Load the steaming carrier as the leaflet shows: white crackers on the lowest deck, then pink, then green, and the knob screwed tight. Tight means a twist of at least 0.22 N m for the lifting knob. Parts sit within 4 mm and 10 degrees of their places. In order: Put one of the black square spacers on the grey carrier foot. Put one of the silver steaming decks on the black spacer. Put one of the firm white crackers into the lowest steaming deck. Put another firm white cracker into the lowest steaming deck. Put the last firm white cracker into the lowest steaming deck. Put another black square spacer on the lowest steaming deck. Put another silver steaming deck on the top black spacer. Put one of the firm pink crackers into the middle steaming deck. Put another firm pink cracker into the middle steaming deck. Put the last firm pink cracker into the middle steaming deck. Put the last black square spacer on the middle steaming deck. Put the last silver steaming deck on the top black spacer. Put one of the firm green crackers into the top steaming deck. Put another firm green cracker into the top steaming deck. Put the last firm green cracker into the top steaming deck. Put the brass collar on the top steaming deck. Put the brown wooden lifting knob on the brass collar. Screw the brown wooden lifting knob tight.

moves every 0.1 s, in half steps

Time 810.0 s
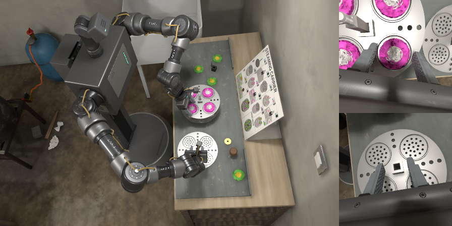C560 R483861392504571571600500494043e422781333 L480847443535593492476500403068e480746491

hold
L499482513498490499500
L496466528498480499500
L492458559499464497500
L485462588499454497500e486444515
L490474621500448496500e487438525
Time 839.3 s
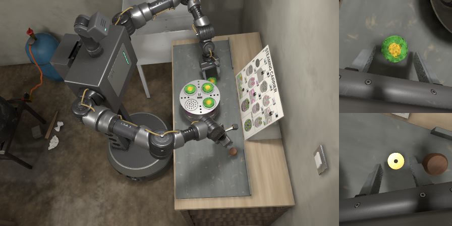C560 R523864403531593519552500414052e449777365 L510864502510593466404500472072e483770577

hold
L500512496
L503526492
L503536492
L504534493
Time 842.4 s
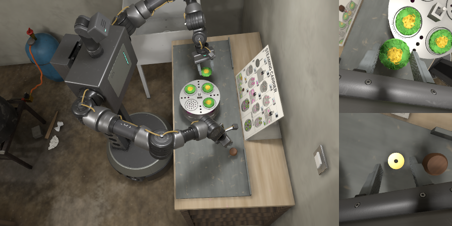C560 R523864403531593519552500414052e449777365 L500823482510593466404500472057e484744565

L433472380e518458381
L433482378
L434502383
L438516388
L447530408
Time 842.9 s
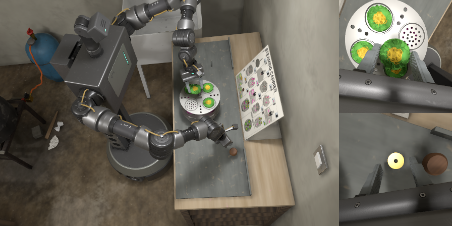C560 R523864402531593519552500414052e449777365 L485821453510594466404500472057e487738535

L460534428
L476534455
L489528476
L495516492
hold
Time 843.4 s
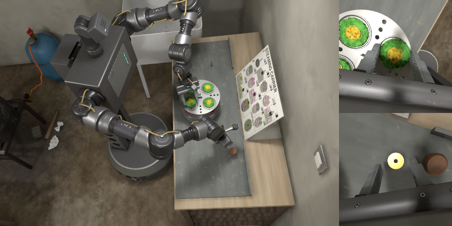C560 R523864402531593519552500414052e449777365 L479828442510593466404500472057e488743521

hold
hold
R503514502 L500512500
R507530504 L502524501e503512495
R507538507 L502532501e504516493
R508532505 L502528501
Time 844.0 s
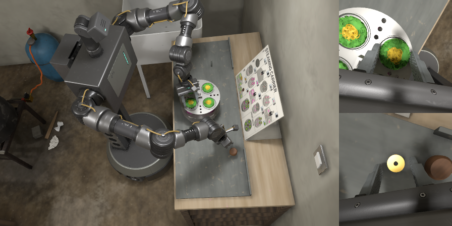C560 R524868403531593519552500414052e450780367 L479831442510593466404500473057e489745521

R505522503 L500522500
R503512502 L500514500
R500504500
hold
hold
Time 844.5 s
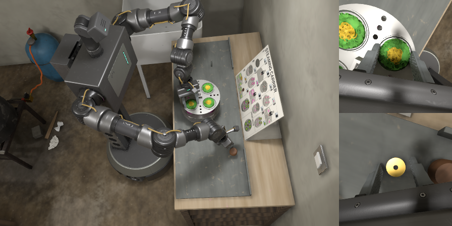C560 R525872404531593519552500414052e450782369 L479835442510593466404500472057e490747520

R500500500500500500480 L500500500500500500514
L500500500500500500511
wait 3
R500500500500500500495
hold
hold
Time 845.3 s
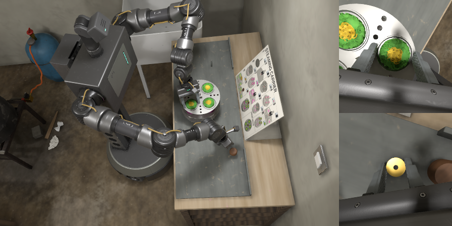C560 R525872404531593519552500414034e451782369 L479835442510593466404500472068e490747520

R499482502 L502482508498498499500
R497460505 L509464520498496499500
R493432512 L522454547496492500500
R485416521 L532460574494490499500
R477402537 L539472604492488497500
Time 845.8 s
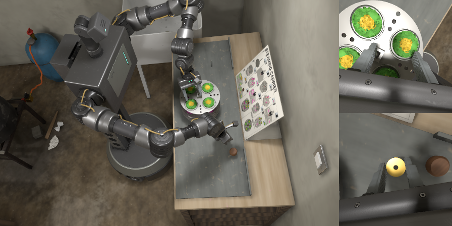C560 R523861405531593519551500414034e450775366 L483828449512592463405500468067e489743531

R469394554 L539484626495488497500e489496642
R459394569 L525490641494486499500e478502652
R452400576 L512496640494488499500e468510650
R447406580 L498506635495488497500
R445414584 L493518632495488497500
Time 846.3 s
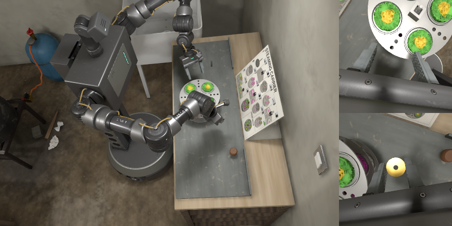C560 R512835423531593518551500414034e449760366 L487826484519589460409500458068e483745567

R441422590 L492530634495488497500
R438436598 L495536629494488499500
R436454606 L497542607495490497500
R436470606 L500542580497490498500
R444484590 L500534545498492499500e463530548
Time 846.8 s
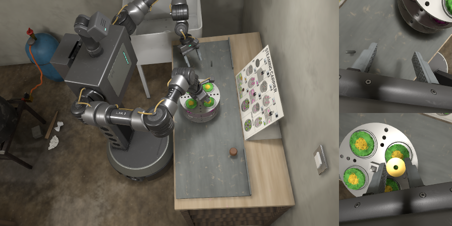C560 R497823447531593518552500414034e452750377 L486835511525587457413500450068e467759598

R455494568 L502524523498496499500e478516524
R469500549 L501514506
R480504532 L501506503
L500502500500498500500
R494500506 L500500500
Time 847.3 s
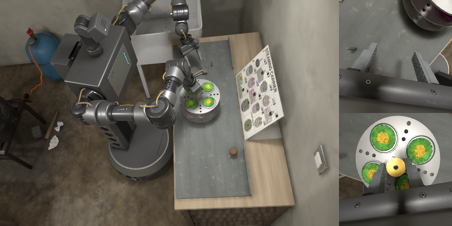C560 R491822456531593518552500414034e454749386 L486838512526587457414500449068e464762601

hold
hold
hold
R500502500
R502508501
R502512501
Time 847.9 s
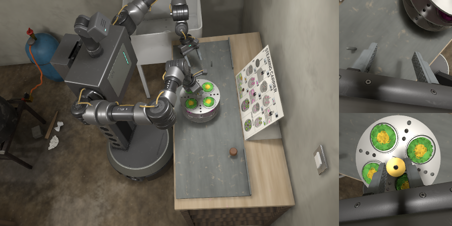C560 R491823456531593519552500414034e454749386 L486838512526587457414500448068e464762601

R501512503
R501512503
R499514502
R500514500
R500512500
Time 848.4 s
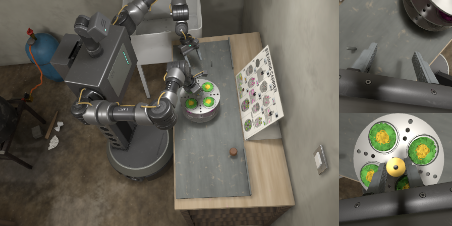C560 R491826457531593518552500414034e455752386 L486838512526587457414500448068e464762601

R500512500
R498514499
R501498498500500500500
hold
hold
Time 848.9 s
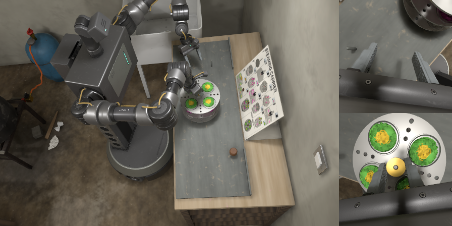C560 R491827457530593519552501414034e455752386 L487838512526587457414500448068e464762601

hold
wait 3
R499500497
R499504497
R499506497
R499508497
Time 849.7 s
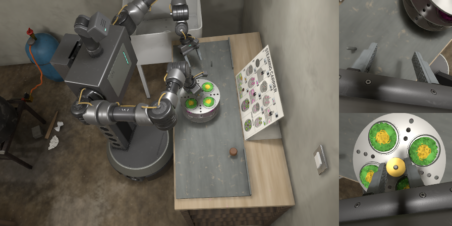C560 R491828457531593519552500414034e455753386 L486838512526587457414500448068e464762601

hold
R499504497
hold
R499504497
hold
R499504497
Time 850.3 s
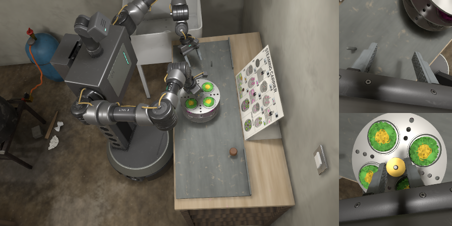C560 R491828457531593519552500414034e455753386 L486838512526587457414500448068e464762601

hold
R499504497
R499504497
R499504497
R499504497
hold
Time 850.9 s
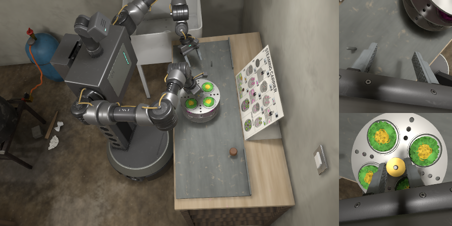C560 R491829457531593519552500414034e455754386 L486838512526587457414500448068e464762601

R499504497
R499504497
hold
R499504497
R499504497
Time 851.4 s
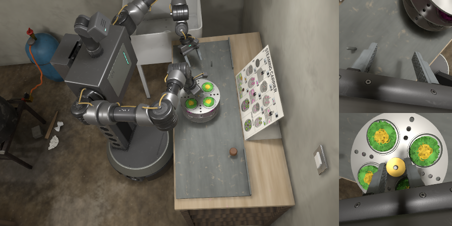C560 R491830457531593519552500414034e455754386 L486838512526587457414500448068e464762601

R499504497
R499504497
R499504497
R499504497
R499504497
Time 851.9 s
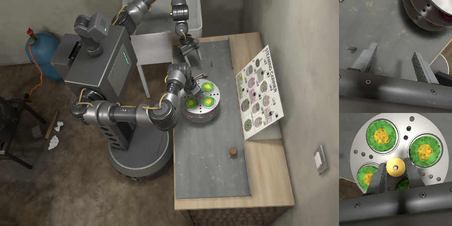C560 R491830457531593519552500414034e455755386 L486838512526587457414500448068e464762601

R499504497
R499504497
hold
R499504497
hold
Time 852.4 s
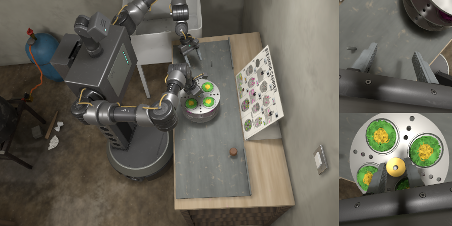C560 R491831457531593519552500414034e455755386 L486838512526587457414500448068e464762601

R499506497
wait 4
R500504496
R498504496
hold
R498506499
hold
hold
R500504500
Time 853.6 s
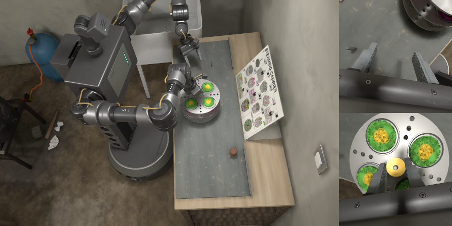C560 R491831457531593519552500414034e455755386 L486838512526587457414500448068e464762601

R502504501
R503506499
R504506498
R502504497
hold
R503506495
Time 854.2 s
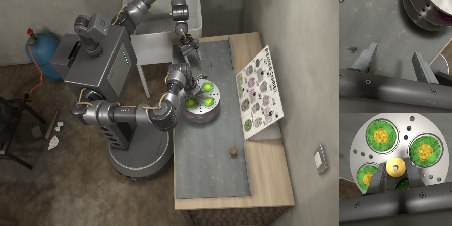C560 R491831457531593519552500414034e455755386 L486838512526587457414500448068e464762601

R503506492
hold
R500506493
R498506492
hold
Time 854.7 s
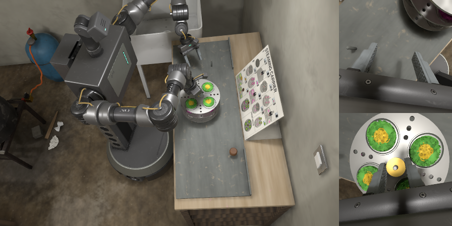C560 R491831457531593520552501414034e455755385 L486838512526587457414500448068e464762601

R498506492
R495504492
R494506494
R496506495
R497506498
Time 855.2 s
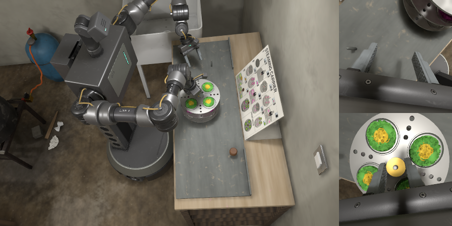C560 R491831457531593520552501414034e455755385 L487838512526587457414500448068e464762601

hold
R498504499
R500504500
R502506501
hold
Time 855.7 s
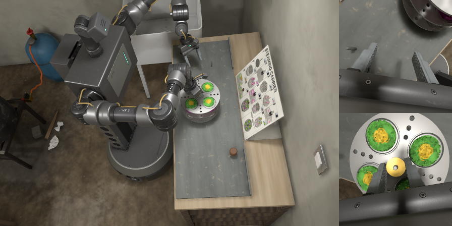C560 R491831457531593519551500414034e455755386 L486838512526587457414500448068e464762601

R499504502
R500504500
R502506501
R503506502
R503504502
hold
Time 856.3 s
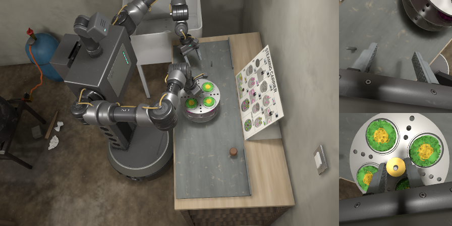C560 R491831457531593519552500414034e455755387 L486838512526587457414500448068e464762601

R506506501
R509506501
R510504499
R512504500
R503502499500500500500
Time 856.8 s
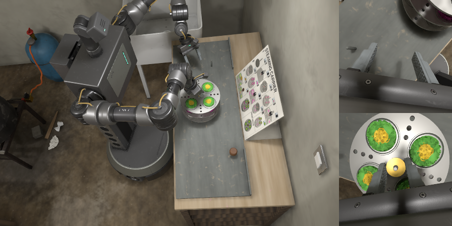C560 R491831457530594519552501415035e456755387 L486838512526587457414500448068e464762601

hold
hold
hold
hold
R502502501500500500515
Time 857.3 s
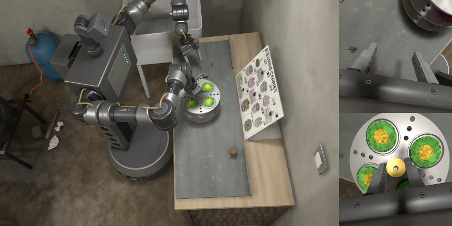C560 R492831457530594519552501415034e456755387 L486838512526587457414500448068e464762601

R502502501500500500513
hold
R500500500
R498498499
hold
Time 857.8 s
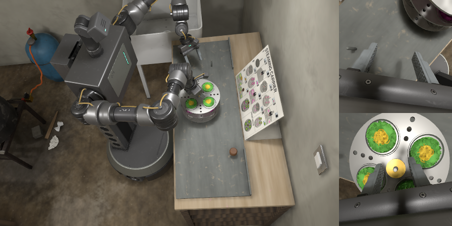C560 R492831457530594519552501415047e456755387 L486838512526587457414500448068e464762601

hold
hold
R504484490500498500500
R509470478501496498500
R525470449501494498500
R538488425501492498508
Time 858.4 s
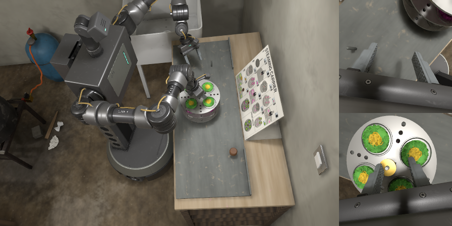C560 R495826451530593520554500416047e454753382 L486838512526587457414500448068e464762601

R554506399501490498500
R558522388501490498500
R560532382502490497500
R557538382502490497500
R557542382502490497500
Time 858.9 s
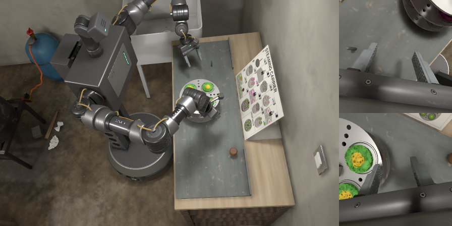C560 R509833424530592524562501421055e448758364 L486838512526587457414500448068e464762601

R555546386502490497500
R556552389502490497500
R556558391502490497500
R555564393500490496500
R551566400500490496500
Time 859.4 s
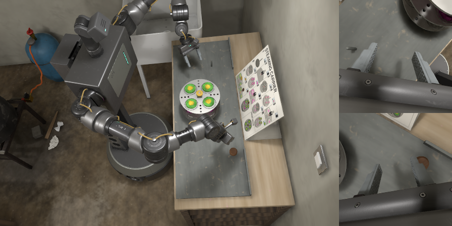C560 R522845400530591528568501426055e445767358 L486838512526587457414500448068e464762601

R541564415499492497500
R533556436501492498500
R521544463
R511532483499498497500
R505516496499498497500
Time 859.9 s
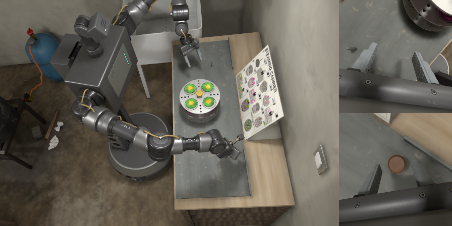C560 R529858386529591530572500430055e448776363 L487838512526587457414500448068e464762601

R501506498
R500500500500500500500
hold
hold
R501520503
R504538505
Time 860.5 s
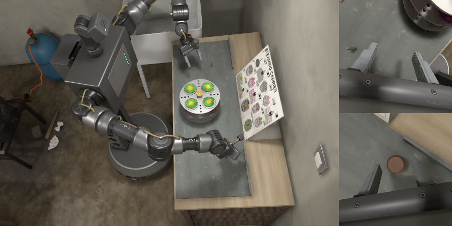C560 R529859386530591530572500431055e448777363 L486838512526587457414500448068e464762601

R506552506
R510544506
R504532505
R503516502
hold
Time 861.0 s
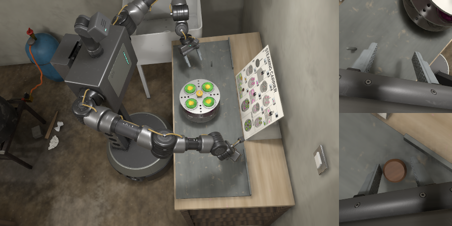C560 R531868387529591530572500431055e450784368 L487838512526587457414500448068e464762601

hold
hold
R500500500500500500478
hold
hold
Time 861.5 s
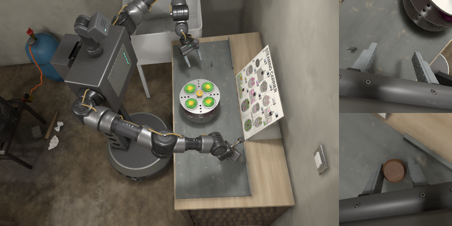C560 R531869387529591530572500431039e450784369 L486838512526587457414500448068e464762601

hold
hold
hold
R500500500500500500493
R500500500500500500504
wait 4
R496480507500492500500
R490460515500484500500
R483436532500472500500
R473424551500460500500
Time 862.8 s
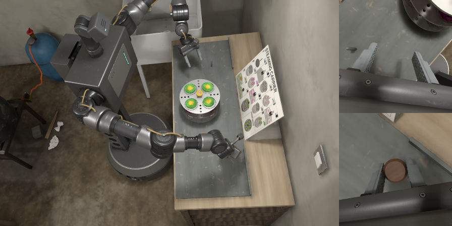C560 R529862390527591533578500438039e450779367 L487838512526587457414500448068e464762601

R464414572502454501500
R456408586502454501500
R451408590501454503500
R447406589500454500500
R447408589500452500500
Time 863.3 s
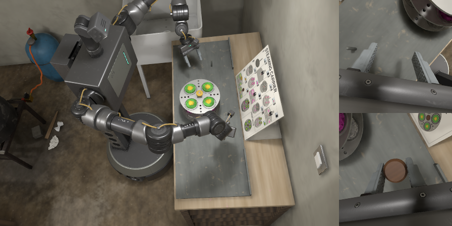C560 R520843407514591540595500468039e449762366 L486838512526587457414500448068e464762601

R448410588502454501500
R448414590501454503500
R449418596501454503500
R446430601499452502500
R443446606500452500500
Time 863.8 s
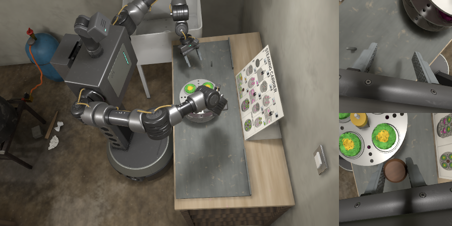C560 R507822428498591542600500506039e450746376 L486838512526587457414500448068e464762601

R437470612500454500500
R438490607502456501500
R444504593502458501500
R454510573502464501500
R469512549500474500500
